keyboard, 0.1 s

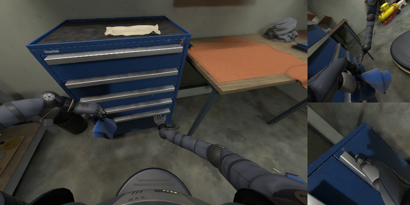R 44 673 506, -21 -30 93, 0 95 31, 0, tips 64 96 80, 23 82 106, 4 85 111, -14 79 107, -33 100 105. L -293 481 297, 15 99 3, -96 15 -22, 8, tips 16 -36 124, 22 -59 126, 4 -59 125, -13 -52 122, -28 -53 109. Base. Head 0 49. Camera 1118, 0 75 66, 100 0 0

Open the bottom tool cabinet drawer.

R> d1 s2 L> x8
